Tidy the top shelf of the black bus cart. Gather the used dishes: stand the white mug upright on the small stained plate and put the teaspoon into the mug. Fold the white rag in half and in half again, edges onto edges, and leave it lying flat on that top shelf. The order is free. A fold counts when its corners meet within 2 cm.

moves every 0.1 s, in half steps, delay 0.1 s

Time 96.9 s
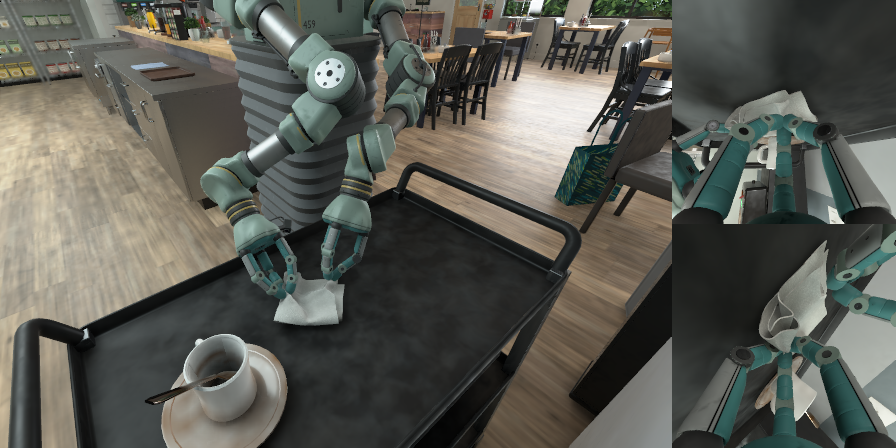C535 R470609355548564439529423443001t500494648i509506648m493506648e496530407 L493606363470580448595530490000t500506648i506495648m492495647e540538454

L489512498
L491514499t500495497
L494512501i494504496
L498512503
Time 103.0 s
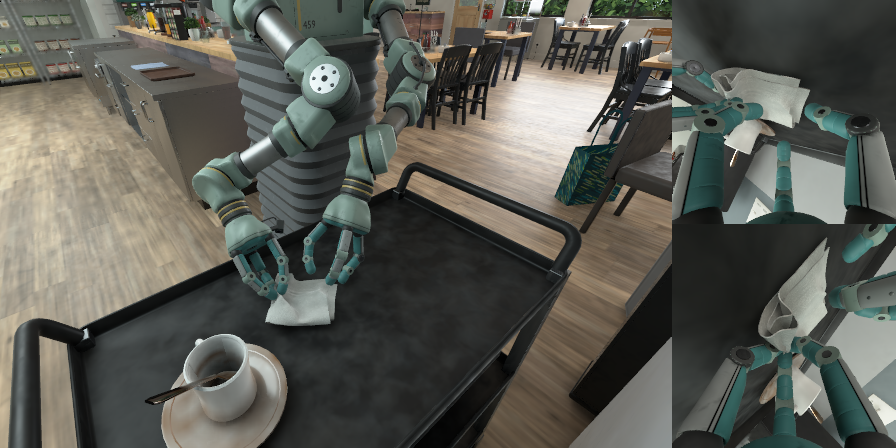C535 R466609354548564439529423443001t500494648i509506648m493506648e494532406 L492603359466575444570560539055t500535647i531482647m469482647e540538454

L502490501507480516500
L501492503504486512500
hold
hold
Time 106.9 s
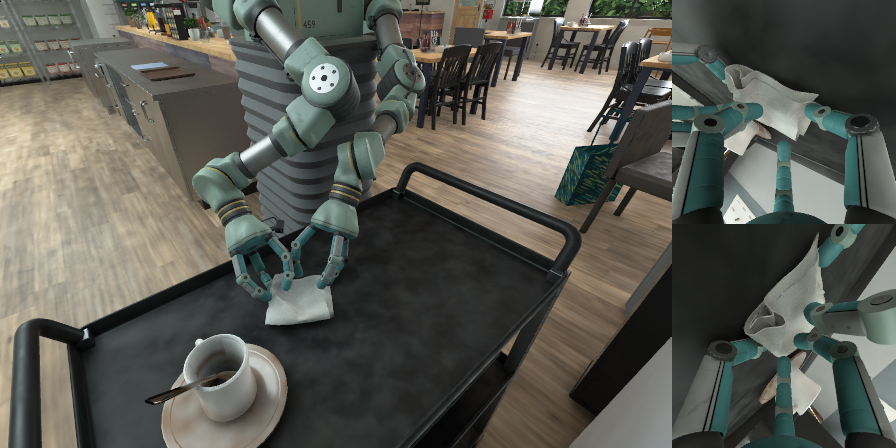C535 R466608355548563439529423443026t500479647i518511646m482510647e494532406 L486607361466574442559565548055t500535647i531482647m469482647e535542456

R462476516499498502500t500488500i511506500m489506500
R463474522499494502500t500486500i512507500m488507500 Lt500507501
R470468529500484500500i509505500
R478466536500476500500
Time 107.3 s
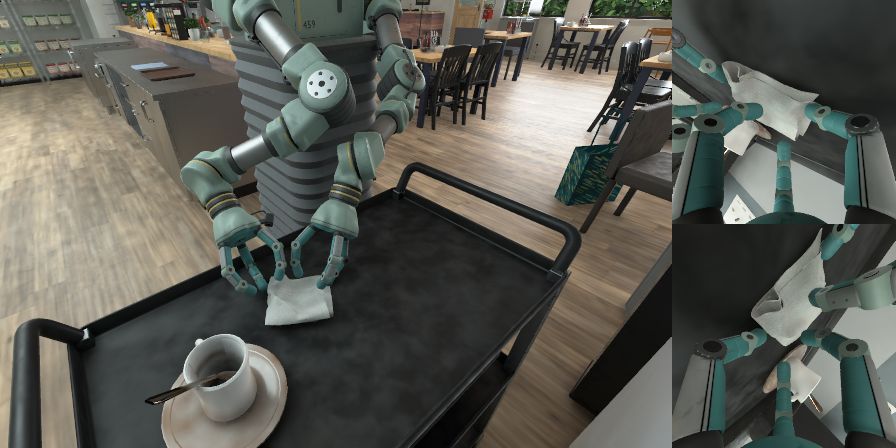C535 R459604358550564441531424444052t500465647i529517646m471516647e492536407 L486607361466574442559565548055t500535647i531482647m469482647e535542456

R484462537500472500500
R488466535500472500500
R492476524498480499500
hold
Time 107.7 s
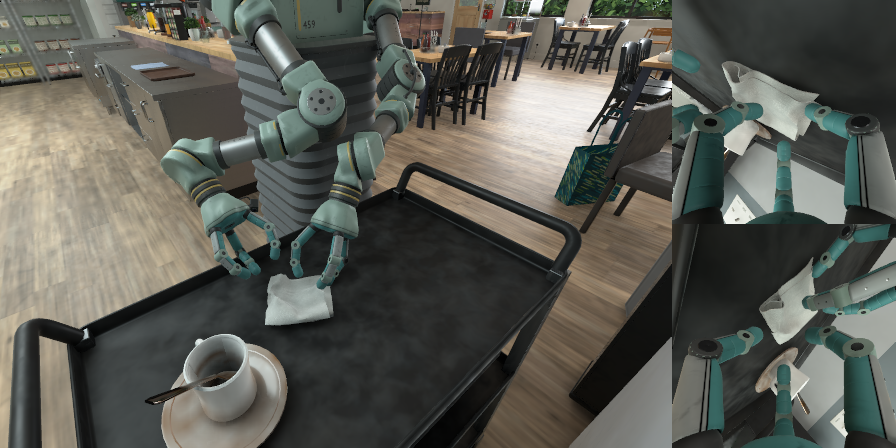C535 R457599364558564450540424449055t500464647i531518646m469517647e488546413 L486607361466574442559565548055t500535647i531482647m469482647e535542456

hold
R501496503
R501496503500500500500
hold
L501500506
L501490506
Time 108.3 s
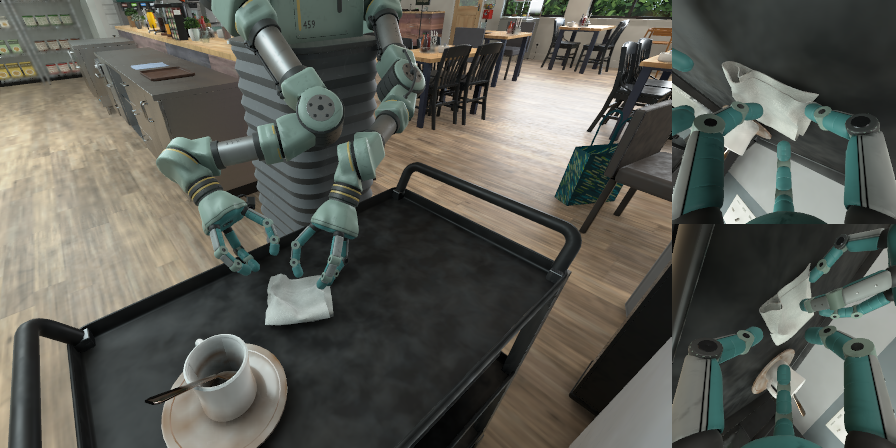C535 R457599364559564451541424450055t500464647i531518646m469517647e488547414 L486607361466574442559565548055t500535647i531482647m469482647e535542456

L506480506
L508476510496506495500
L509480515490512489500e532494501
L508490521485520483500t500496499
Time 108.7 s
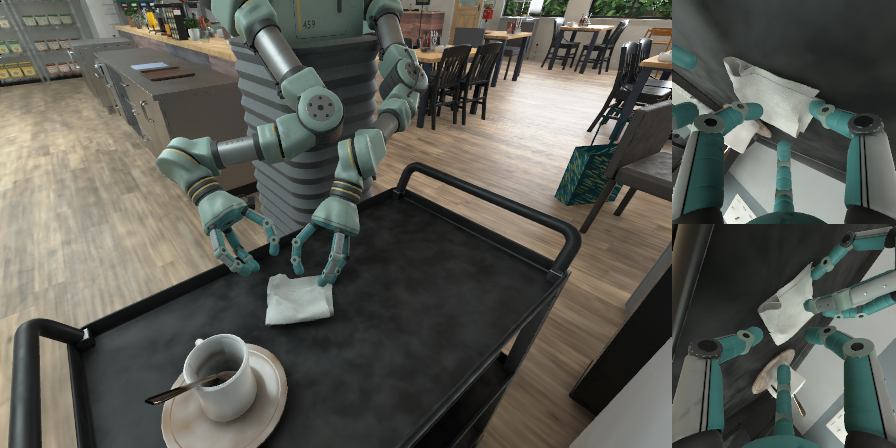C535 R457599364559564451541424450055t500464647i531518646m469517647e488547414 L486604361466574442561564546059t500542648i531482647m469482647e539541456

L508496524481524481500t500494499
L509500527481526481500
R498496503 L511500528481526481500
L510502530482526479500
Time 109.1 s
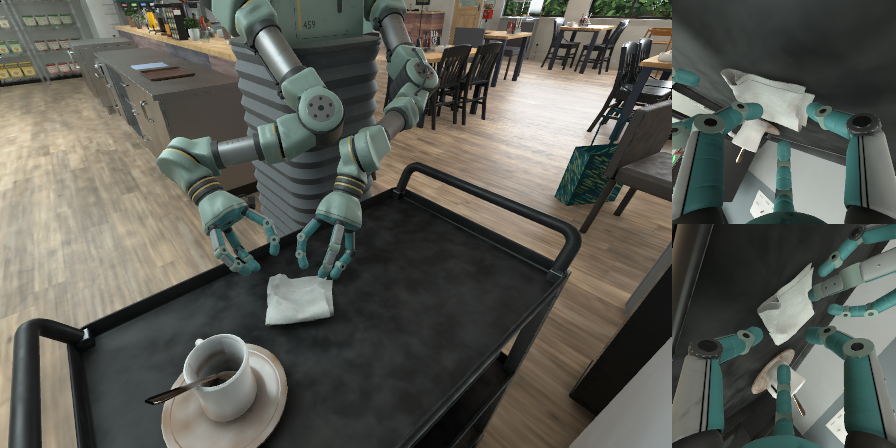C535 R457599364559564451541424450055t500464647i531518646m469517647e488547414 L488604365466571439573561530056t500536647i531482647m469482647e545542459

L511502528481526478500
L508502529481526478500e524516522
L511504528481526478500
L509502527479526480500
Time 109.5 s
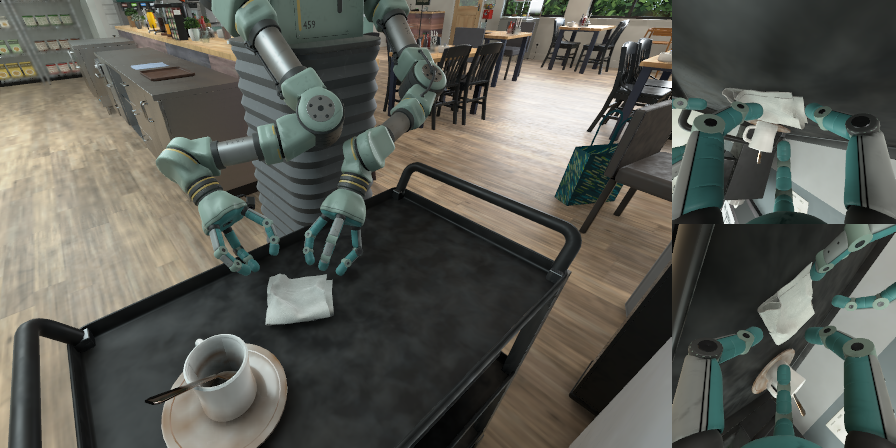C535 R457599364559564451541424450055t500464647i531518646m469517647e488547414 L490605369465569436584553511056t500536647i531482647m469482647e550545463

L512502526479526480500
L509502527481526481500
L508502524483524482500
L505500518490516486500
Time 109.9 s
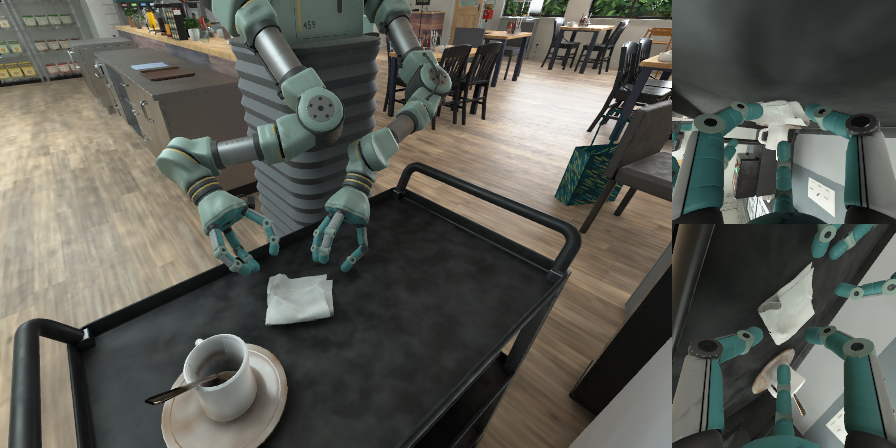C535 R457599364559564451541424450055t500464647i531518646m469517647e488547414 L492606373463565434590543491056t500536647i531482647m469482647e555546466

hold
hold
hold
R510494499513496501500t500505500i497498500m504498500 L499494497505488508500t500495500i496502500m504502500
